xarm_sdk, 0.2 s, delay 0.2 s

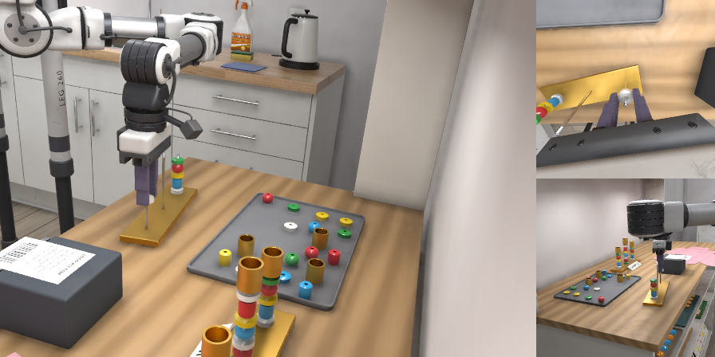R 596 -28 83, 0 1 -100, 39 -92 -1, 25. Base. Camera 1141 -587 436, -45 81 -37, 85 52 9
arm.set_servo_cartesian([596.4, -27.9, 82.7, -179.6, 0.0, 22.8])
arm.set_gripper_position(194)
base.move(0.0, 0.0, 0.0)

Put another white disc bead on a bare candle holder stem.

arm.set_servo_cartesian([596.4, -28.0, 35.5, -179.7, -0.2, 22.8])
arm.set_gripper_position(161)
base.move(-0.2, 0.1, 0.0)
